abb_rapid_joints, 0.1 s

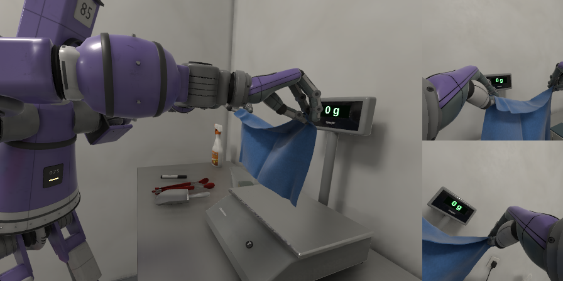R joints 125 11 -99 65 -155 25 -99, 728 110 1279, 66 37 -65, 57 31 76, 0, tips 14 41 125, 18 51 126, 3 48 125, -12 47 122. L joints 145 71 -114 127 21 -65 118, 569 270 1277, 79 -18 -58, -57 -54 -62, 0, tips 15 -43 123, 22 -54 126, 4 -51 124, -13 -47 122. Torso joints 475. Camera 713 -320 1290, -40 90 -17, 91 41 4
T_ROB_R: MoveAbsJ [124.6,10.6,-98.5,65.1,-154.7,24.9,-99.3], vmax, fine, tool0;
T_ROB_R: g_MoveTo 0.0;
T_ROB_R: Set_thumb [14.1,41.1,124.7];
T_ROB_R: Set_index [18.2,51.4,125.7];
T_ROB_R: Set_middle [2.7,47.8,125.4];
T_ROB_R: Set_ring [-12.4,46.7,122.0];
T_ROB_L: MoveAbsJ [145.0,70.8,-113.5,127.4,20.7,-65.2,118.5], vmax, fine, tool0;
T_ROB_L: g_MoveTo 0.0;
T_ROB_L: Set_thumb [14.8,-43.4,123.0];
T_ROB_L: Set_index [22.0,-53.6,126.3];
T_ROB_L: Set_middle [3.6,-50.7,123.7];
T_ROB_L: Set_ring [-12.7,-46.9,121.9];
Set_torso [475.0];

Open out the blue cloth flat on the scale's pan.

T_ROB_R: MoveAbsJ [123.4,10.4,-97.6,64.3,-156.9,23.7,-98.8], vmax, fine, tool0;
T_ROB_R: Set_thumb [17.6,64.4,114.8];
T_ROB_R: Set_index [19.6,34.9,118.5];
T_ROB_R: Set_middle [4.8,41.7,121.5];
T_ROB_R: Set_ring [-12.4,47.5,122.0];
T_ROB_L: MoveAbsJ [144.3,70.2,-113.9,127.9,17.9,-67.7,119.4], vmax, fine, tool0;
T_ROB_L: Set_thumb [17.2,-60.4,116.0];
T_ROB_L: Set_index [19.8,-38.3,120.0];
T_ROB_L: Set_middle [4.0,-47.2,122.5];
